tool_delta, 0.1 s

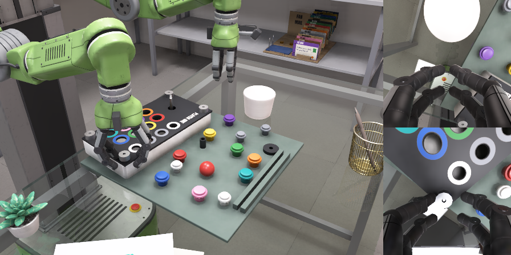R -153 483 622, 0 100 0, 100 0 10, 36, tips 18 -23 146, 18 28 148, -18 23 147, -18 -23 146. L 81 441 932, 0 100 0, -22 0 -97, 5, tips 19 11 147, 18 -11 147, -18 -11 147, -18 11 146. Base. Camera 551, -1 55 84, 100 2 0

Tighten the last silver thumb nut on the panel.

R503504501500500441495t500500500i500495499m500500500r500500500 L500500500500500500499i500500500m500500500r500500501 B500500500
